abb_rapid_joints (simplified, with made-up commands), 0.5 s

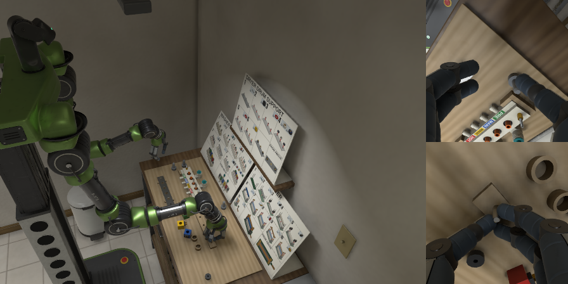R joints 7 8 87 -17 -66 -149, 548 -304 48, -10 6 -99, -81 58 12, 0, tips 0 -9 145, 12 9 147, -12 3 145. L joints -5 -8 117 -25 -77 -142, 459 234 124, 0 0 -100, 82 57 0, 39, tips 0 29 146, 12 -27 146, -12 -27 146. Torso joints 759. Base. Camera 172 -1090 1353, 31 70 -65, 92 -38 4
T_ROB_R: MoveAbsJ [7.4,8.1,87.1,-16.7,-66.1,-149.1], v10, fine, tool0;
T_ROB_R: g_MoveTo 0.0;
T_ROB_R: Set_thumb [0.0,-9.4,145.5];
T_ROB_R: Set_index [11.5,8.5,147.2];
T_ROB_R: Set_middle [-11.5,3.0,145.5];
T_ROB_L: MoveAbsJ [-4.6,-8.4,117.0,-24.5,-76.6,-141.7], v10, fine, tool0;
T_ROB_L: g_MoveTo 38.7;
T_ROB_L: Set_thumb [0.0,28.6,145.5];
T_ROB_L: Set_index [11.5,-27.2,146.5];
T_ROB_L: Set_middle [-11.5,-27.2,146.5];
Set_torso [759.4];
Set_base [0.0,0.0,0.0];

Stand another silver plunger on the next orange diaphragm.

T_ROB_R: MoveAbsJ [4.7,8.4,93.6,-17.4,-73.3,-148.4], v80, fine, tool0;
T_ROB_R: Set_thumb [0.0,-6.1,144.4];
T_ROB_R: Set_index [11.5,3.7,145.3];
T_ROB_R: Set_middle [-11.5,2.4,145.2];
T_ROB_L: g_MoveTo 39.0;
T_ROB_L: Set_thumb [0.0,29.0,146.0];
T_ROB_L: Set_index [11.5,-27.6,146.5];
T_ROB_L: Set_middle [-11.5,-27.6,146.5];
Set_base [0.1,0.1,0.0];
